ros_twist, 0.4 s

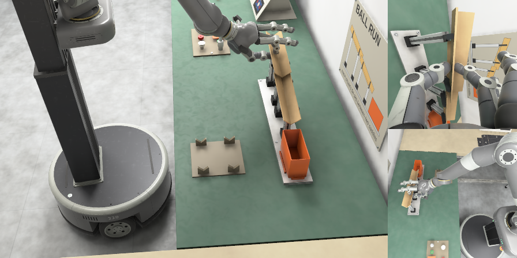R 688 -302 203, 80 2 -59, 58 -26 77, 4, tips 0 -15 175, 30 95 176, 0 12 178, -30 94 176. Camera 234 -1493 1068, 10 71 -70, 98 -18 -5

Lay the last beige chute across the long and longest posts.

twist: {linear: {x: 0.000, y: 0.000, z: 0.000}, angular: {x: 0.00, y: 0.00, z: 0.00}}
gripper: {position: 0.025}
thumb: {thumb_x: 0.000, thumb_y: -0.013, thumb_z: 0.000}
index: {index_x: 0.000, index_y: 0.057, index_z: -0.036}
middle: {middle_x: 0.000, middle_y: 0.019, middle_z: 0.000}
ring: {ring_x: 0.000, ring_y: 0.055, ring_z: -0.035}
